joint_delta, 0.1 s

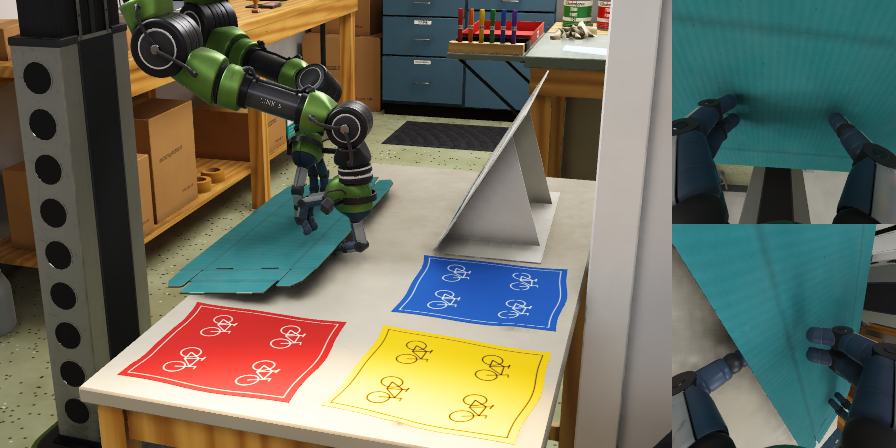R joints -8 15 59 -2 -68 -162, 472 -151 20, -54 9 -84, -83 14 55, 44, tips 0 -32 129, 12 29 130, -12 29 130. L joints -23 -6 86 40 -67 102, 387 20 30, 0 0 -100, 1 -100 0, 100, tips 0 60 145, 12 -58 146, -12 -58 146. Torso joints 785. Base. Camera 1026 -1644 621, -31 89 -34, 95 33 -1

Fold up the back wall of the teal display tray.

R500500501500500500501t500500500i500500500m500500500 L500506484502509493501t500499500i500500500m500500500 B500500500
